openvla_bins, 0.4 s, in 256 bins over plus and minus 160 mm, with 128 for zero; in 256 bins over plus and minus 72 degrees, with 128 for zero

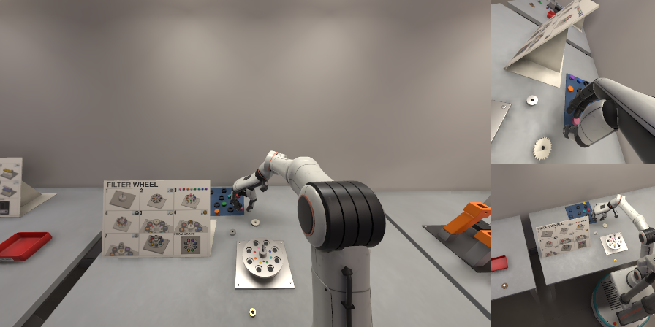R -9 215 807, 1 89 45, -94 -15 31, 27, tips 21 42 177, 34 91 178, 9 91 178, -14 57 94, -30 56 85. Base. Camera 629, 0 -88 -47

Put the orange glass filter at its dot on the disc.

59 131 146 127 122 125 51 128 128 128 128 128 128 128 128 128 128 128 128 128 128 128 128 128 128
